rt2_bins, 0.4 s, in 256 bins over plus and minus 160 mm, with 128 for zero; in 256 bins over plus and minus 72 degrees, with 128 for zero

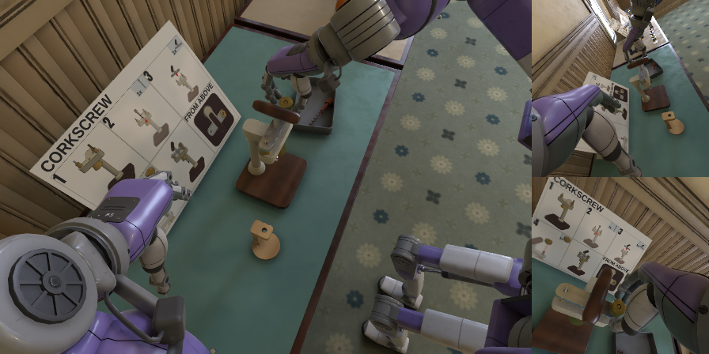R 551 -42 239, 0 0 -100, 100 -9 0, 33, tips 15 23 124, 23 71 125, 6 71 126, -10 40 66. L 545 290 329, 0 0 -100, -46 89 0, 96, tips 15 12 123, 24 -105 124, 6 -106 125, -10 -40 66. Camera 375 330 702, 25 -40 -88, -87 -48 -3

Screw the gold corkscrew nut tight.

0 128 128 130 127 127 170 166 128 128 128 128 128 128 128 128 128 128 128 128 128 128 128 128 128 128 0 128 128 128 128 128 128 128 128 128 128 128 128
